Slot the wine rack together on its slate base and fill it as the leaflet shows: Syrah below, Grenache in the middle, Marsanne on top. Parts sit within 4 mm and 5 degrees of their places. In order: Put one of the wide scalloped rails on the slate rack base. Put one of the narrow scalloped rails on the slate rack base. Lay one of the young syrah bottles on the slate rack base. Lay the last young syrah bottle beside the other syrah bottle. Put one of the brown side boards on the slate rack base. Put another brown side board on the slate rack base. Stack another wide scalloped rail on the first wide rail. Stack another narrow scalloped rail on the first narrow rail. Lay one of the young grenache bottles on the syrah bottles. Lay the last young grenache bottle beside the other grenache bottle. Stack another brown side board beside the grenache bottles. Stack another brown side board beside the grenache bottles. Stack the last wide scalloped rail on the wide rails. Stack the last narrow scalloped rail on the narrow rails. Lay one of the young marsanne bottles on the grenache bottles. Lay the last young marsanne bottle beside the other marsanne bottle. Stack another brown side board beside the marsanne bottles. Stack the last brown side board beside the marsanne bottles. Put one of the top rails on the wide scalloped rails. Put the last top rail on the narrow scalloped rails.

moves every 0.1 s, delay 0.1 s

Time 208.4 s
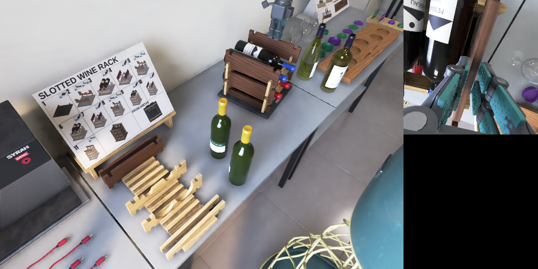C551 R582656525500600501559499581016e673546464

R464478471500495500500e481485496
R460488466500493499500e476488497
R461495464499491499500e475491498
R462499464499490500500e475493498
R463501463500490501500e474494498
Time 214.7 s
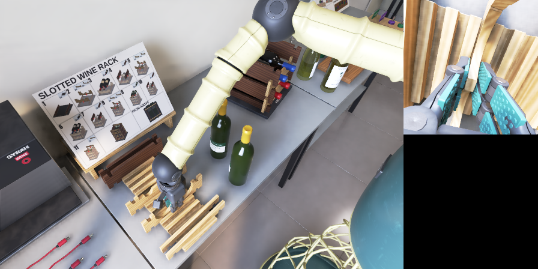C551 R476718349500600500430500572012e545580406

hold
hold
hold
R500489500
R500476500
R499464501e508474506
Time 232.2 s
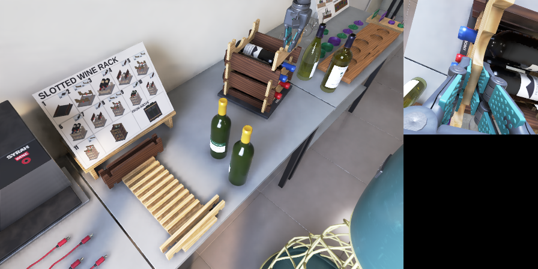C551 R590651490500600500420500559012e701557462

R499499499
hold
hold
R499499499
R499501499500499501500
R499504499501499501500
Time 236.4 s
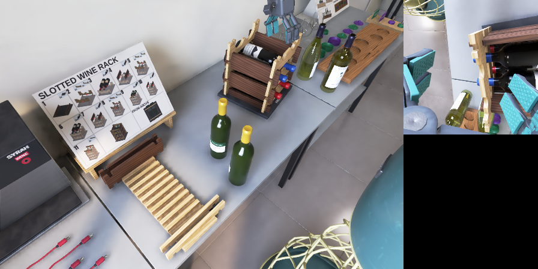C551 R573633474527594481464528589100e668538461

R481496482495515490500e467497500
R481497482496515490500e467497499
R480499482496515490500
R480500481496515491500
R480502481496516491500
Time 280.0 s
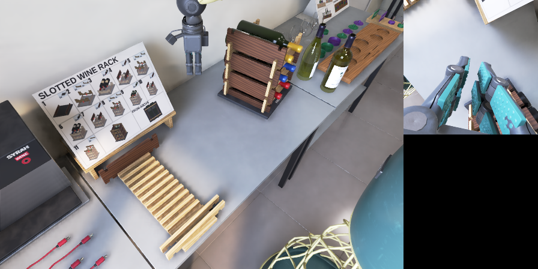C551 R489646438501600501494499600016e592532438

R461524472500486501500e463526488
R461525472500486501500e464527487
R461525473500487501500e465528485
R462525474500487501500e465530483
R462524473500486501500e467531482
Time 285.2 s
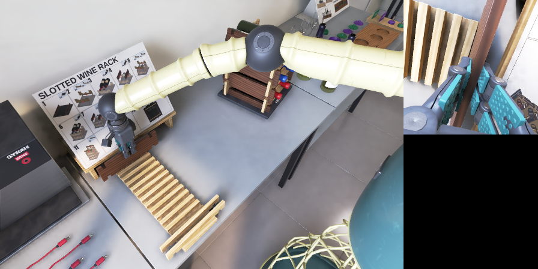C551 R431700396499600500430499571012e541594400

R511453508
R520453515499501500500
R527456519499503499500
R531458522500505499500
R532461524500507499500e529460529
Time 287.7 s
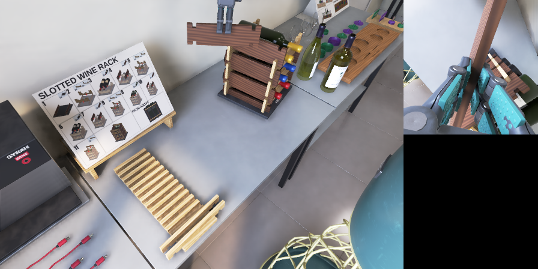C551 R524619472499600500511500599012e635520449

R541488535500511500500e535497504
R540490535500511500500e533499504
R539491536500511499500e531501504
R539493536501511499500e529502504
R539495536501511499500e529504504
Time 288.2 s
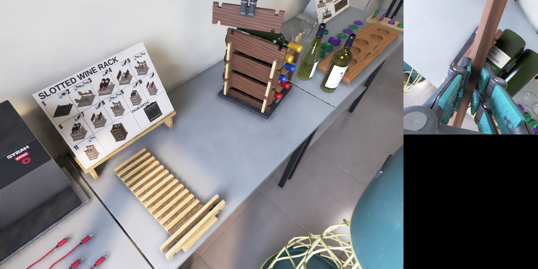C551 R546614493499600500532500595012e654520451

R540498536500511500500
R541501537500511500500
R540505537500511499500
R539509535501511499500e521510505
R538513534501510500500e522514507
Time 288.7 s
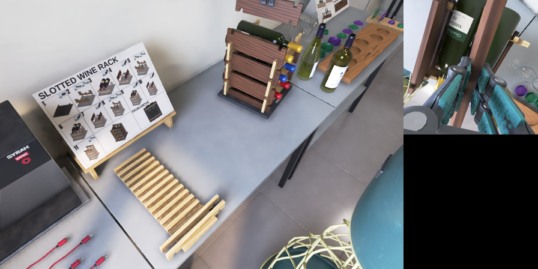C551 R569616513500600500551500586012e668524454

R537518532501508500500e519515507
R531525527500505500500e513516508
R522530520500503499500e507516508
R512529511
R504523503
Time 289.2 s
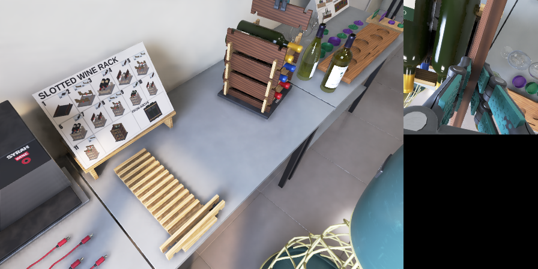C551 R584630527500600499559500581012e674533458

R501512499501500500500
hold
hold
hold
hold
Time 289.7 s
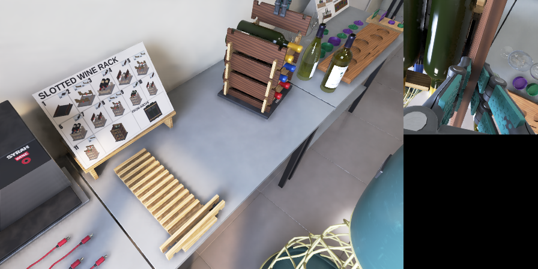C551 R584633527500600500559500581012e674534459

R499499499
hold
R498498498
hold
hold
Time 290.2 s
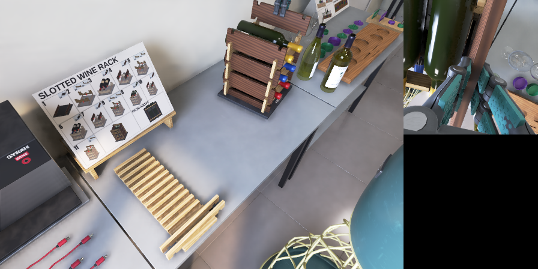C551 R584633527500600500559500581012e674533459

hold
R500500499
R500501499
R501503499501500500500
R501504499
R500504499501500499500
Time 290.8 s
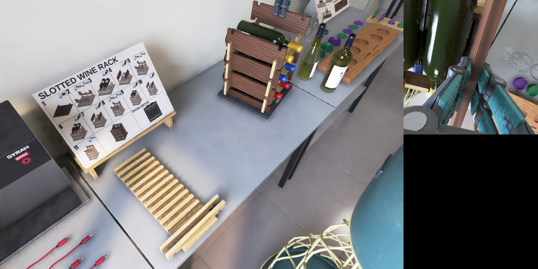C551 R584635527500600501559499581012e674534459

R499504498
R499504498
R499504499
R500504499
R500504499
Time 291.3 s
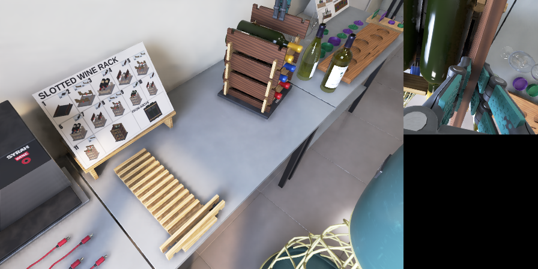C551 R584638527501600502559498581012e672534459

R499504499
R499504499
R500504499
R500505499
R500505499e503505502
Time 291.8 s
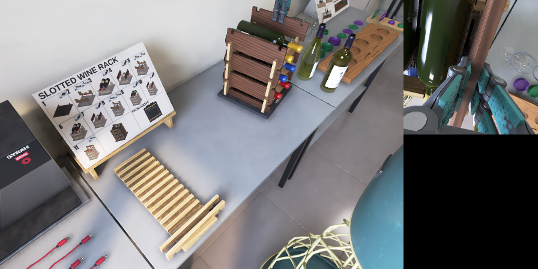C551 R584641527501600502559498581012e672535460

R499505499
R499504499
R500502499
hold
hold
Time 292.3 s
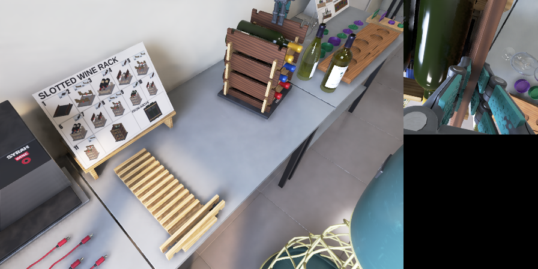C551 R584643527501600502559498581012e672536460

R500501499
R500501499500500501514
R500501499500500500510
hold
hold
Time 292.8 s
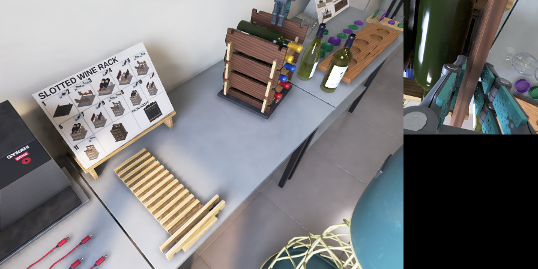C551 R584643527501600501559498581022e672537460

R499497499
R500485499
R499472498500500501494
R496463490e507486492
R491461480500499500500e506483490
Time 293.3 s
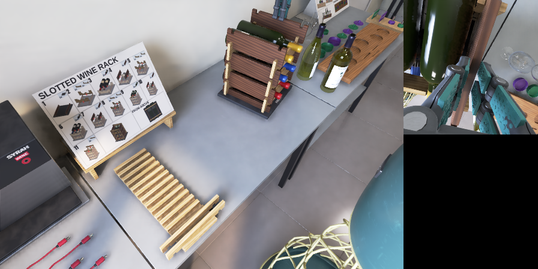C551 R583633525500600501559499581016e674532458

R484470468500497499500e502481489
R479481457500495499500e498481490
R476491451500493499500e496484491
R476497450499492500500e493487493
R476502450499491500500e491490494
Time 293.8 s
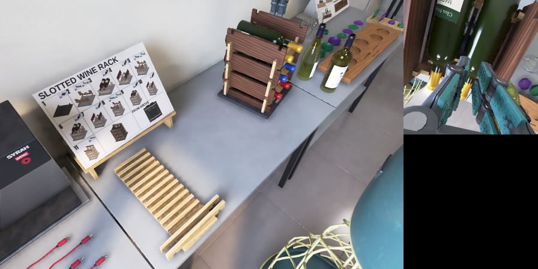C551 R573624502501600502550498587016e673523452

R476504450499490500500e489491495
R476507450499489500500e487492496
R475508450499489500500e484493497
R476511450499490500500e481494497
R476513451500490500500e479494497
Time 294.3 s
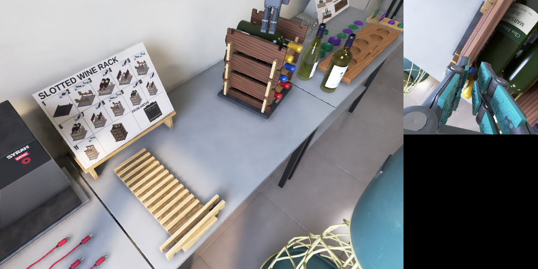C551 R560628475501600502532498595016e665518450

R477514451500489500500e477495498
R477514451499489501500e474496498
R477515451499490501500e472497497
R478517451499490500500e469498497
R478518452499490500500e468499496
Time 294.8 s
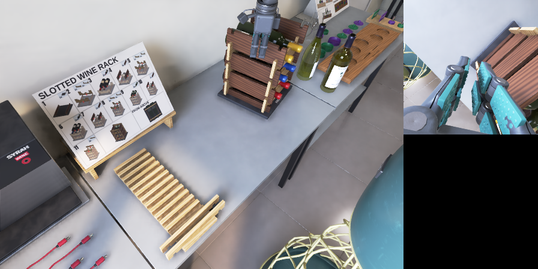C551 R547636448501600502512498599016e649515447

R479518453499490501500e467500495
R480519453499489500500e465501494
R479518452499489500500e462502493
R478519452499490501500e460503492
R478519453499490501500e459504491
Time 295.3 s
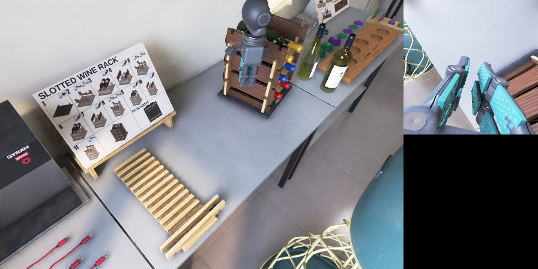C551 R536646421500600501492499600016e628515443

R480520453500490500500e458505489
R480521454500490500500
R479521454499489501500
R479522454499489501500e457511485
R479522454499490501500e456513483
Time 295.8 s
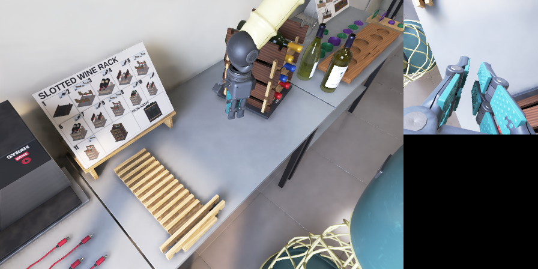C551 R524658396500600501472499596016e603518435

R479522454499490500500e456514481
R479522454500490500500e456515479
R480523454500490501500e458516477
R481524454499489501500e459517476
R481524455499489501500e460519475
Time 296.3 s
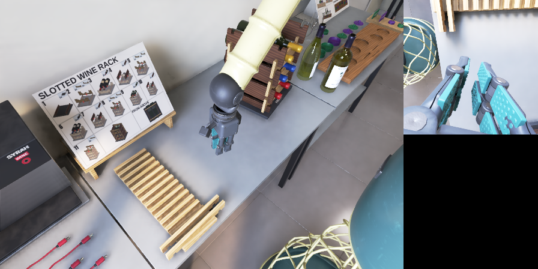C551 R513671370500600501454500589016e579527422

R481524455500490500500e461520474
R481525455500490500500e462522472
R481526455500490501500e464525472
R481527456499490501500e466526472
R482529459499491501500e468527471
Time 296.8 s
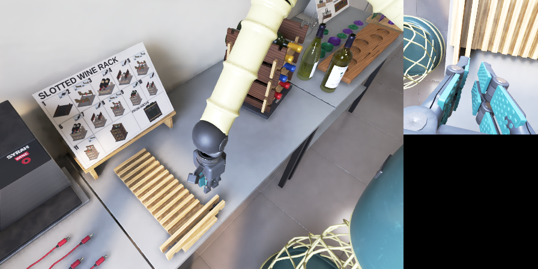C551 R503686345500600500437500578016e558540406

R482531461500493501500e470529470
R485534466500495501500e473533475
R489536473500496500500e480541491
R493534485e488544505
R497528495e495541513
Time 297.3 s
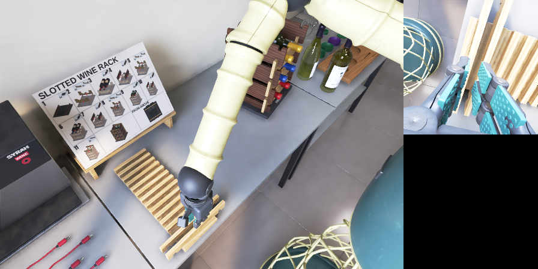C551 R496704328501600500430500572016e545562397

R499516500e499523510
Re501509506
R500500500500500501500
hold
R500501501
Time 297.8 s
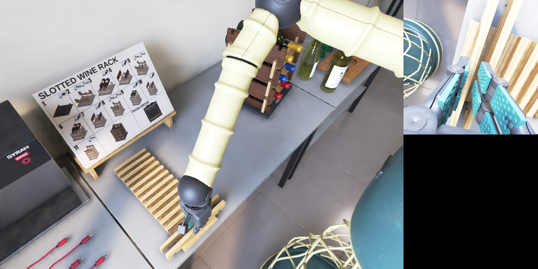C551 R496708328500600500430500572016e544568400

R501505501
R501510500
R501516500
R500519500
R500516499e498514501
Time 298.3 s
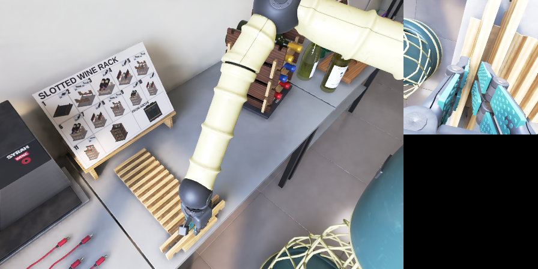C551 R496715328500600500430500572016e543572399

R501510499e501515507
R501504500e502509507
Re501503503
hold
R499500500500500500484
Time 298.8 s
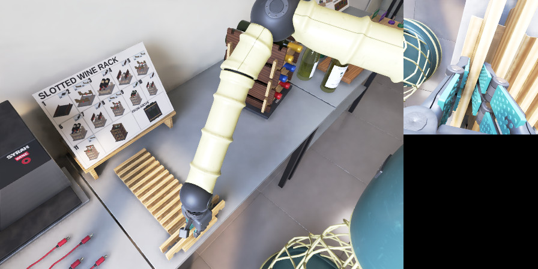C551 R496718328500600500430500572016e543577401

hold
hold
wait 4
R501500500
hold
R501500501
